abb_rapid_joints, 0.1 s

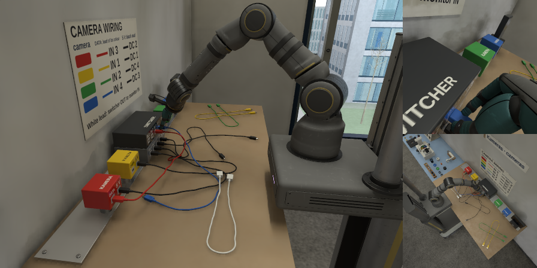R joints 25 41 13 98 97 -34 -35, 565 -210 93, 38 3 -92, 8 -100 0, 5, tips 16 27 105, 13 50 106, 6 38 53. Torso joints 593. Base. Camera 280 740 495, 13 -90 -41, -99 -14 1
MoveAbsJ [25.4,41.2,12.7,97.8,97.4,-34.3,-35.4], vmax, fine, tool0;
g_MoveTo 4.8;
Set_thumb [15.8,26.6,105.1];
Set_index [13.5,49.9,105.9];
Set_middle [5.8,38.1,52.8];
Set_torso [593.1];
Set_base [0.0,0.0,0.0];

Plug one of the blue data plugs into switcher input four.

MoveAbsJ [25.5,41.1,12.8,97.9,97.5,-34.3,-35.5], vmax, fine, tool0;
g_MoveTo 6.2;
Set_thumb [15.8,25.6,105.1];
Set_index [13.6,51.2,105.8];
